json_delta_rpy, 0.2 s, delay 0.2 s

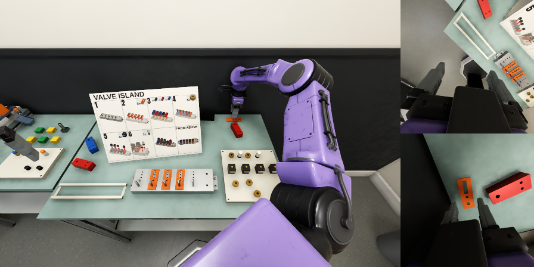R 538 -556 51, -1 0 -100, -79 61 0, 44. L 514 225 295, 0 0 -100, 0 -100 0, 94. Base. Head -34 49. Camera 115 -44 606, 55 -37 -75, -56 -83 0

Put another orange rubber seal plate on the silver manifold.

{"right": {"position": {"x": -0.3, "y": 0.5, "z": -7.6}}}
